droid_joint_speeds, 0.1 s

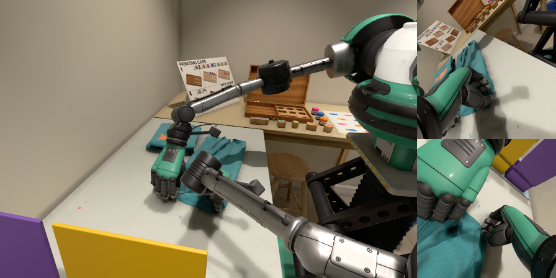R joints 79 -3 -90 41 102 -53 -50, 557 123 15, -1 -7 -100, 9 99 -7, 1, tips 16 43 122, 21 60 125, 4 58 124, -12 56 122, -27 58 109. L joints 53 55 -66 99 104 -60 -69, 426 133 16, -1 -9 -100, 9 99 -10, 11, tips 15 -34 124, 21 -59 125, 4 -59 125, -12 -60 122, -28 -62 109. Torso joints 236. Base. Camera 382 564 438, 17 -87 -47, -98 -22 5

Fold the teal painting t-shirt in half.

[0.00, 0.05, 0.00, 0.06, -0.01, 0.00, 0.01, 1.00, 0.015, 0.074, -0.050, -0.001, -0.046, -0.023, 0.005, -0.026, -0.015, 0.000, 0.000, 0.000, 0.000, 0.000, 0.000, 0.00, -0.02, 0.00, 0.00, -0.02, 0.01, 0.03, 0.96, -0.001, -0.019, 0.002, -0.001, 0.018, -0.003, 0.000, 0.014, -0.003, 0.000, 0.014, 0.001, -0.001, 0.014, 0.000, 0.000, 0.000, 0.000, 0.00]
